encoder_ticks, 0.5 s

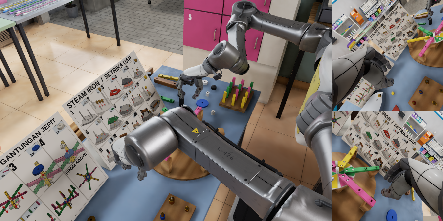R joints 89 35 -82 127 48 -88 103, 547 66 148, 6 1 -100, 98 20 6, 30, tips 15 27 134, 26 74 136, 7 74 135, -11 44 71. L joints 109 120 -102 119 110 -55 -6, 484 532 244, 0 0 -100, -92 40 0, 32, tips 15 -27 134, 25 -75 135, 7 -75 135, -11 -44 71. Torso joints 628. Base. Camera 205 849 804, 38 -65 -66, -87 -48 -2
3063,2446,1114,3499,2593,1046,3218,30,15,27,134,26,74,136,7,74,135,-11,44,71,3290,3409,882,3401,3295,1422,1974,32,15,-27,134,25,-75,135,7,-75,135,-11,-44,71,628,0,0,2048

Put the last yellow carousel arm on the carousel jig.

3029,2601,1115,3478,2613,1307,2919,30,15,27,134,26,74,136,7,75,135,-11,44,71,3295,3409,889,3396,3300,1410,1974,32,14,-26,134,25,-74,135,7,-76,135,-11,-44,71,621,0,0,2048
